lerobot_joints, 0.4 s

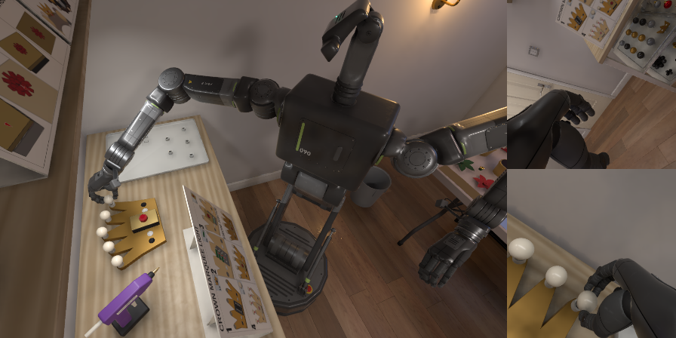R joints 63 80 -91 77 55 -39 63, 433 -634 65, -1 0 -100, 75 -66 -1, 27, tips 15 26 124, 24 69 125, 6 68 125, -10 40 63, -21 39 57. L joints 39 139 -114 139 57 26 -30, 113 434 162, 36 27 -89, -77 63 -11, 60, tips 15 -9 124, 21 -84 125, 4 -84 125, -12 -85 122, -27 -84 111. Torso joints 373. Base. Camera 632 90 896, -58 -31 -75, -53 85 5
{"right_j1.pos": 63.4, "right_j2.pos": 79.8, "right_j3.pos": -90.7, "right_j4.pos": 77.2, "right_j5.pos": 54.6, "right_j6.pos": -38.5, "right_j7.pos": 62.9, "right_grip.pos": 28, "right_thumb_x.pos": 14.5, "right_thumb_y.pos": 25.8, "right_thumb_z.pos": 124.0, "right_index_x.pos": 23.7, "right_index_y.pos": 68.6, "right_index_z.pos": 125.0, "right_middle_x.pos": 6.4, "right_middle_y.pos": 67.6, "right_middle_z.pos": 125.2, "right_ring_x.pos": -9.7, "right_ring_y.pos": 40.0, "right_ring_z.pos": 63.0, "right_little_x.pos": -21.1, "right_little_y.pos": 39.1, "right_little_z.pos": 57.0, "left_j1.pos": 38.6, "left_j2.pos": 138.5, "left_j3.pos": -113.6, "left_j4.pos": 139.0, "left_j5.pos": 57.3, "left_j6.pos": 26.4, "left_j7.pos": -30.0, "left_grip.pos": 63, "left_thumb_x.pos": 15.3, "left_thumb_y.pos": -9.3, "left_thumb_z.pos": 124.4, "left_index_x.pos": 21.0, "left_index_y.pos": -84.5, "left_index_z.pos": 125.4, "left_middle_x.pos": 4.1, "left_middle_y.pos": -84.2, "left_middle_z.pos": 125.1, "left_ring_x.pos": -12.4, "left_ring_y.pos": -85.1, "left_ring_z.pos": 121.6, "left_little_x.pos": -26.6, "left_little_y.pos": -83.6, "left_little_z.pos": 110.7, "t1.pos": 373.0, "forward.pos": 0.0, "left.pos": 0.0, "turn_left.pos": 0.0}

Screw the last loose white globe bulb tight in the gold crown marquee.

{"right_j1.pos": 61.2, "right_j2.pos": 69.3, "right_j3.pos": -82.1, "right_j4.pos": 71.6, "right_j5.pos": 47.0, "right_j6.pos": -71.7, "right_j7.pos": 101.4, "right_grip.pos": 13, "right_thumb_x.pos": 16.8, "right_thumb_y.pos": 42.1, "right_thumb_z.pos": 119.9, "right_index_x.pos": 22.8, "right_index_y.pos": 60.7, "right_index_z.pos": 123.1, "right_middle_x.pos": 6.2, "right_middle_y.pos": 59.3, "right_middle_z.pos": 122.3, "right_ring_x.pos": -9.6, "right_ring_y.pos": 40.4, "right_ring_z.pos": 58.3, "right_little_x.pos": -20.3, "right_little_y.pos": 40.1, "right_little_z.pos": 54.2, "left_j1.pos": 38.5, "left_j2.pos": 138.6, "left_j3.pos": -113.4, "left_j4.pos": 139.0, "left_j5.pos": 57.3, "left_j6.pos": 26.4, "left_j7.pos": -29.9, "left_grip.pos": 63, "left_thumb_x.pos": 15.4, "left_thumb_y.pos": -9.0, "left_thumb_z.pos": 124.4, "left_index_x.pos": 21.0, "left_index_y.pos": -84.1, "left_index_z.pos": 125.6, "left_middle_x.pos": 4.1, "left_middle_y.pos": -84.0, "left_middle_z.pos": 124.8, "left_ring_x.pos": -12.4, "left_ring_y.pos": -85.8, "left_ring_z.pos": 121.6, "left_little_x.pos": -27.5, "left_little_y.pos": -86.8, "left_little_z.pos": 109.2, "t1.pos": 372.5, "forward.pos": 0.1, "left.pos": 0.1, "turn_left.pos": 0.0}
